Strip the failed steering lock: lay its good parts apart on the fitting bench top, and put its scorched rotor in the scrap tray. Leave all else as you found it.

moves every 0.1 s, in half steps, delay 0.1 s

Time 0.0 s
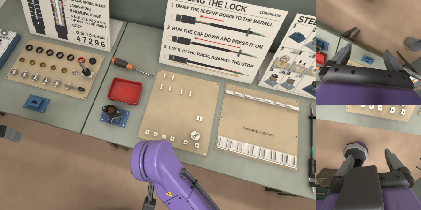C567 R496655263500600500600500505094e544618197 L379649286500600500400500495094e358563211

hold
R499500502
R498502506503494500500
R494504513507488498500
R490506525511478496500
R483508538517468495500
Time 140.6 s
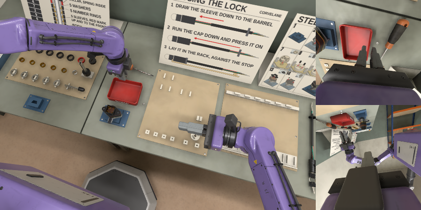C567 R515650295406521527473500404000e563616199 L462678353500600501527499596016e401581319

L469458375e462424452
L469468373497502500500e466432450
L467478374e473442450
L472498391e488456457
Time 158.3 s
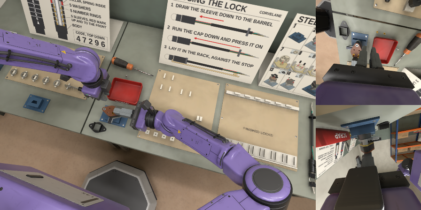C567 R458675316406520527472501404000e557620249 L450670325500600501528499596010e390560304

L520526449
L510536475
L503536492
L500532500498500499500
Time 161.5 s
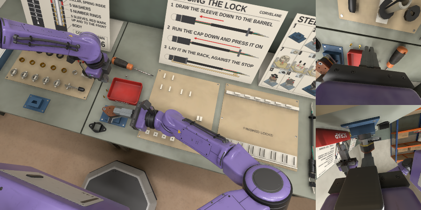C567 R458675316406520528472501404000e557620249 L443686355500600500528500596003e387577321

L503544500
L500526500
L500512500
hold
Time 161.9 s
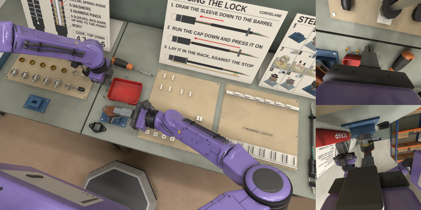C567 R458675316406520528472501404000e557620249 L443693355500600500528500596003e390582323

hold
hold
L502502501500500500515
L502502501500500500508
hold
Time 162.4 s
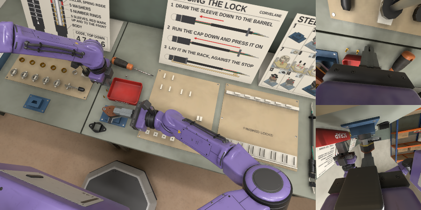C567 R458675316406520528472501404000e557620249 L443694355500600500528500596016e390582323

L499500502
L499486502
L499460502
L507434485
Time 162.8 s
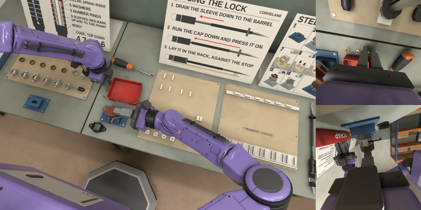C567 R458675316406520527472501404000e557620249 L443693355500600500528500596011e390582323

L516418457
L526416426
L533424401
L537436386
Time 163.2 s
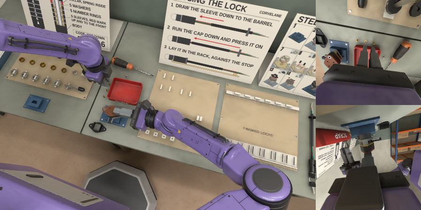C567 R458675317406520527472501404000e557620249 L446679347500600501528499596011e388573317

L540446379
L537464386e519458454
L533488401e523476465
L523512429e527492483
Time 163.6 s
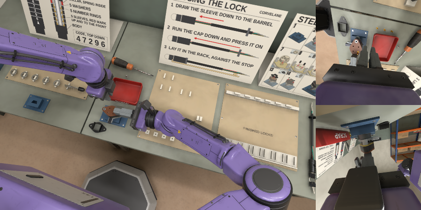C567 R458675316406520527472501404000e557620249 L452670327500600501528499596011e391562307

L513530462e527506496
L506536487e523512506
L500536497
L500526500
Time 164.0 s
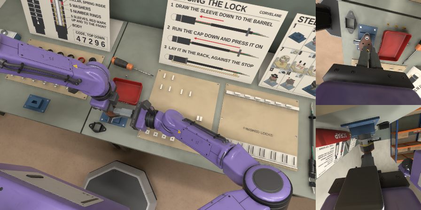C567 R458675316406520527472501404000e557620249 L454675320500600501528500596011e395562305

L500516500
hold
hold
hold
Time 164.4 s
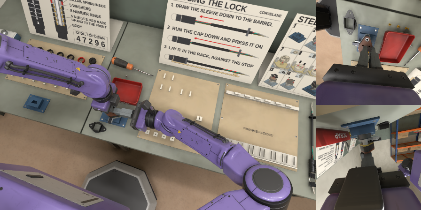C567 R458675316406520528472501404000e557620249 L454677320500600500528500596011e397563306

L500500503500500500489
hold
hold
hold
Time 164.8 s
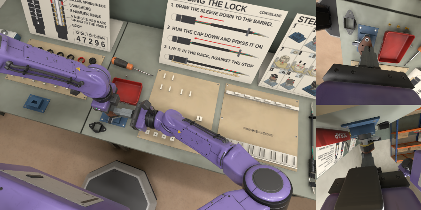C567 R458675316406520528472501404000e557620249 L454677320500600500528500596003e397563306

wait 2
L500490500
L500482500
L502480501
hold
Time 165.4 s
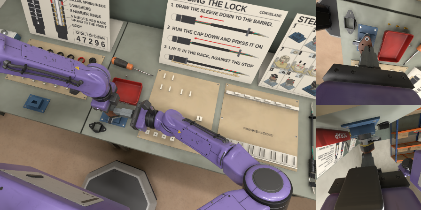C567 R458676316406520527472501404000e557620249 L454676320500600501528499596003e396562306

hold
hold
R515488497 L497500510
R532470492 L494498521
R562452483 L491496537
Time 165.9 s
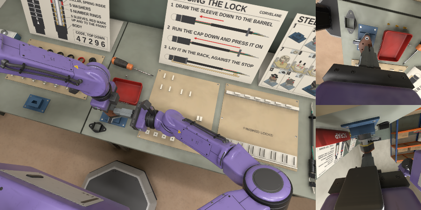C567 R459675316406520527472500404000e558619248 L454675320500600500528500596003e395562305

R588448473505498497500 L489494545
R591456470532490482500 L488496554
R581468472563480466500 L487498561
R568478475590470451500e515486430 L485504567
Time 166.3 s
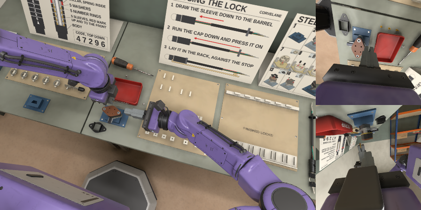C567 R471667312407522528473506404000e562611237 L453674328500600500528500596003e393564308

R561484477602464446500 L482508570
R560484476607458442500 L484512569
R561484475606452441500 L484512569
R561484475605446443500 L485512567
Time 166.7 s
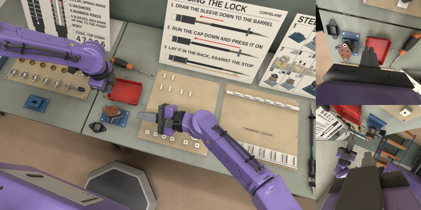C567 R483664308410535527501562421000e565609225 L450675339500600500528500596003e390568313

R563484476602442443500 L485514567
R561484475599438443500 L484514569
R561484475599434443500 L485516570
R563484476596430444500 L485520564
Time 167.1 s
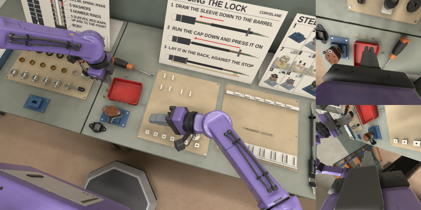C567 R493661304416549524544587477000e565609214 L448677351500600500528500596003e389573317

R563484476592426445500 L486528556
R564484474589422446500 L490534541
R564484474586418446500 L494540526
R563484476582414448500 L498550512
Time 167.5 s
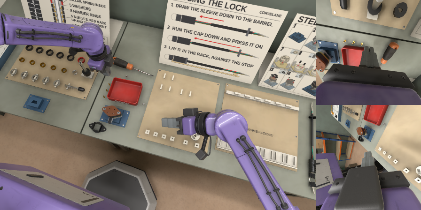C567 R504658300425562522564562545000e564611207 L445682361500600500528500596003e389579321

R560484476574416452500 L500558503
R551486481561426459500 L500554500e509534515
R540490486545444469500 L500542500
R525494492525464482500 L498526499
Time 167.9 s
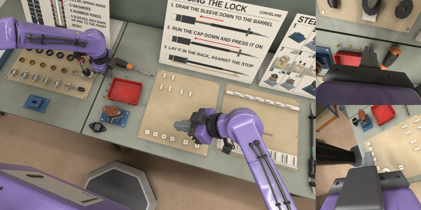C567 R515655295436574519538509592000e564613202 L445692363500600500528500596003e391586324

hold
R502498497502494497500
R500500500
hold
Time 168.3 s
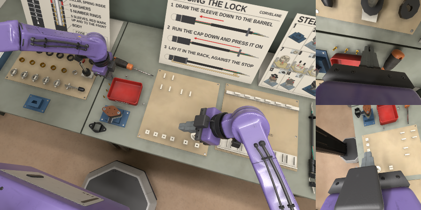C567 R517654294438576518527500596000e564613202 L445694363500600501528499596003e391587325

L501502498500500500514
L501502498500500500508
hold
hold
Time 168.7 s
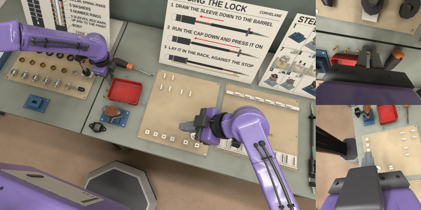C567 R517654294438577518527500596000e564613202 L445694362500600501528499596011e391587325

L500494500
L499472502
L501446496
L505428471
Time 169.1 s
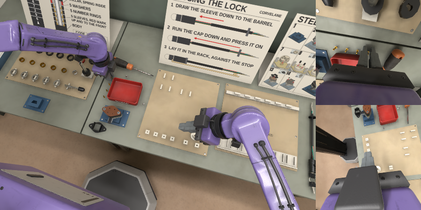C567 R517654294438577518527500596000e564613202 L445693363500600501528499596011e391586324

L512426440
L517436411
L521450394499500502540
L521462384499500502540
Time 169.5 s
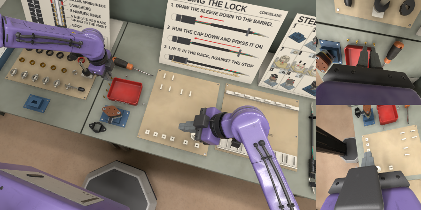C567 R517654294438577517527500596000e564613202 L447681354501600501528499596011e389576319

L522470379497500500540
L522480377497500500516e515454456
L522490379e521462458
L518504394e527474466
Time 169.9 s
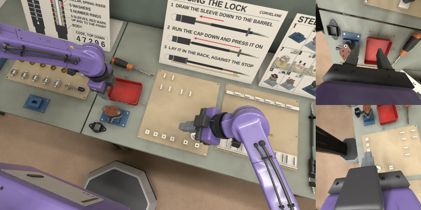C567 R517654294438577517527500596000e564613202 L451675334500600501528499596051e391565310

L515518417e530488475
L509528451
L505530478
L502520494
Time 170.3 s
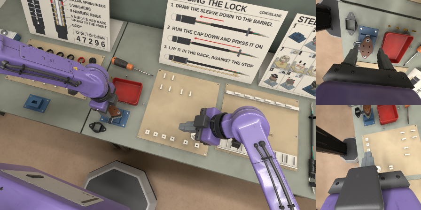C567 R517655294438577518527500596000e564613202 L453677319500600500528500596056e396562305

hold
L500502500
hold
hold
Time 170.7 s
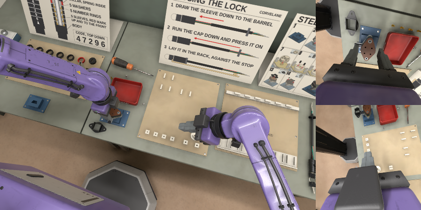C567 R517654294438577518527500596000e564613202 L454679318500600500528500596056e398563306

L500500500500500500460
L500500500500500500460
L498500499500500500460
L500500500500500500490
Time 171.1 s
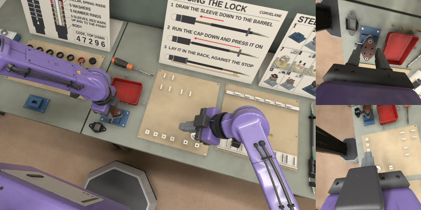C567 R517654294438577518527500596000e564613202 L454680318500600500528500596043e398563306

L500500500500500500490
L500500500500500500490
hold
hold
hold
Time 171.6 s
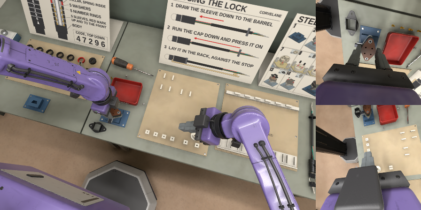C567 R517654294438577518527500596000e564613202 L454680318500600500528500596043e398563306

hold
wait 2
L500490500
L500480500
hold
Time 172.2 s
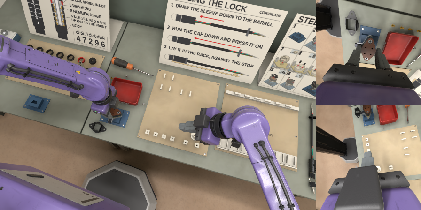C567 R517655294438577518527500596000e564613202 L454679318500600500528500596043e397563306

L498490499
hold
hold
hold
L512498479
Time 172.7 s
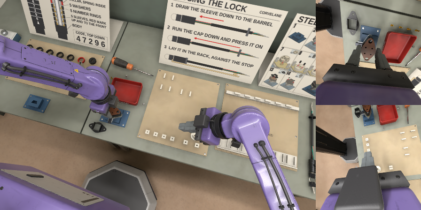C567 R517654294438577518527500596000e564613202 L454677318500600500528500596043e396562305

L527496453
L545496421
L556500401
L554526403
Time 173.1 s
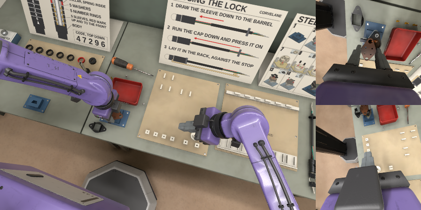C567 R517654295438577517527500596000e564613202 L457676312500600500528500596043e400561302

L545554418
L527582450e573542495
L513592477e559554516
L505582494e538554530
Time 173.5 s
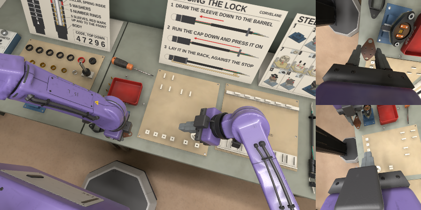C567 R517654294438577518527500596000e564613202 L465684297499600500528500596043e413564296

L500560500e522544530
L500532500e509526520
hold
hold
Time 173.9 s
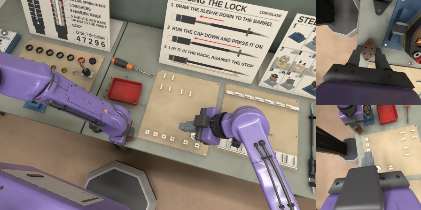C567 R517654295438577518527500596000e564612202 L466695296500600500528500596043e418572301

L499502502
hold
L499502502500500500514
L499502502500500500508
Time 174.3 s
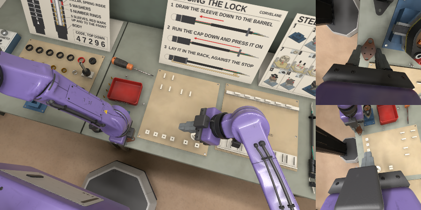C567 R517654294438577518527500596000e564612202 L466696296500600500528500596057e418572301

L500498500
L500488500
L500474500
L500456500
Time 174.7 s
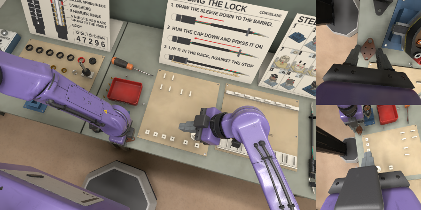C567 R517655294438577518527500596000e564612202 L466695296500600500528500596051e418572301

L500440500
L500426500
R496500502501500498540 L495420503
R479506507499500494540 L480424512
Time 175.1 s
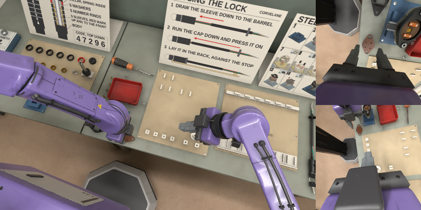C567 R517654294438577518527500596000e564612202 L466684296500600500528500596051e412567301

R459514513497500488540 L464436523
R433522523493500479517 L446454536
R413528533493500474500e503458589 L435470543
R399532537491500470500 L429480548
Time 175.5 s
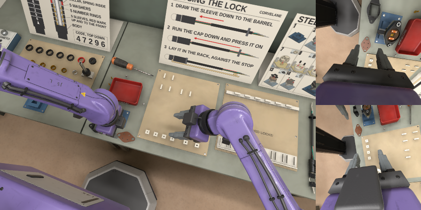C567 R510657297444582516527500596056e564609207 L460674300500600500528500596051e401560301

R392534539492502468500 L429482548
R392534539492502468500 L427484547e423494513
R393534538492500468500 L427484547e422496512
R393534538492500468500 L427484547e421498509
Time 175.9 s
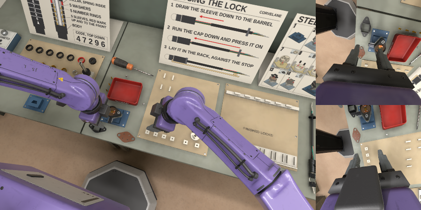C567 R492663304461591511528501596056e562599228 L447671309500600500528500596051e388558303

R392534539492500468500 L429482548e423498503
R392532539492502468500 L429482548e423500497
R392532539492502468500 L429484548e424504496
R393530538492500468500 L427484547e424506493
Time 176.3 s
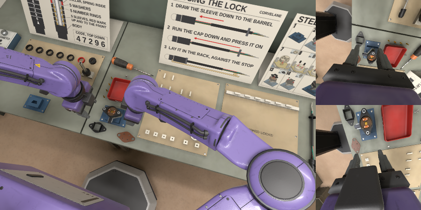C567 R473669311479598505528501596056e548588254 L435668317501600499528500596051e374558304

R396532537494500469500 L428484545e427508493
R414536531494500475500 L435484543e433508490
R434540524497500482500 L443486536e443510491
R462540513 L458490528502498501500e456508491
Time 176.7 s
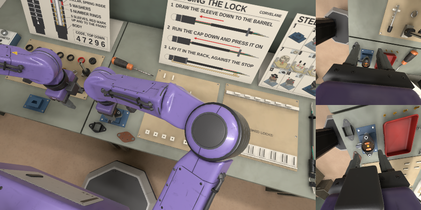C567 R457675317497600500528501596056e524584274 L423665325501600499528500596051e361559303

R485536506501500496500 L471492520
R498530503 L483496512
R502522501
R500514500
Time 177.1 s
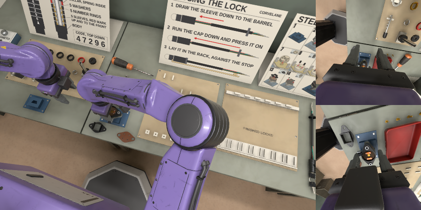C567 R454681318500600500528500596056e516586279 L418664328500600500528500596051e354561302

hold
hold
hold
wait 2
R500498500
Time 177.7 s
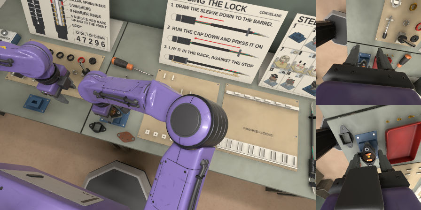C567 R454683318500600500528500596056e516587279 L417664329500600500528500596051e354561302

R500498500500500500460
R500496500500500500460
R500496500500500500460
R500496500500500500490
R500496500500500500490
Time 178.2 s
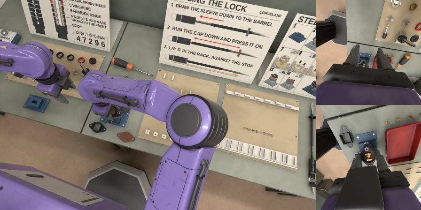C567 R454682318500600500528500596043e516587279 L417664329500600500528500596051e354561302

R500496500500500500490
hold
R500496500
R500494500
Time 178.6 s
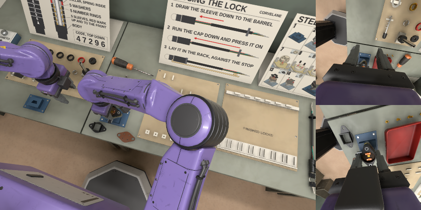C567 R454682318500600500528500596043e516587279 L417664329500600500528500596051e354561302

R500494500
hold
hold
hold
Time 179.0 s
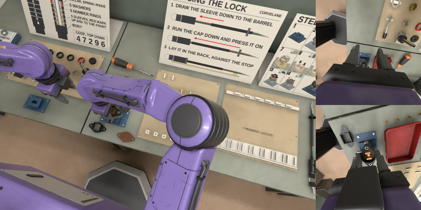C567 R454681318500600500528500596043e516586279 L417664329500600500528500596051e354561302

R500482500
R500466500
R500466500
hold
hold
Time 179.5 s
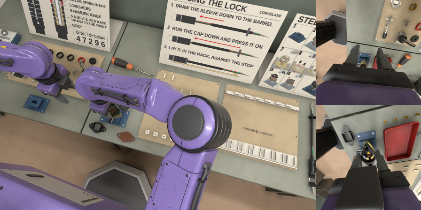C567 R453677318500600500528500596043e517584277 L417664329500600500528500596051e354561302

hold
hold
R524498489e524500489
R553496476e548494475
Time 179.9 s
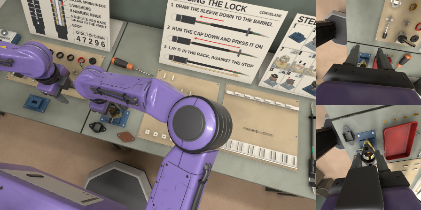C567 R454676318500600500528500596043e518583277 L417664329500600500528500596051e354561302

R588492460e577488454 L501498498
R610492449e592486435
R622498444e599492423
R627506440e601504415
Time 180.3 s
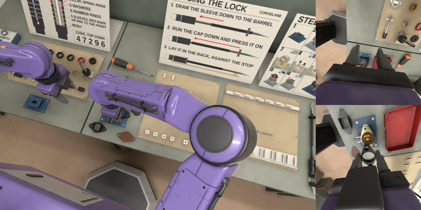C567 R466675313499600501528499596043e528582270 L417664329500600500528500596051e354561302

R629512441e596510408
R627516440e593518400
R629518441e586526392
R628518439e579534384
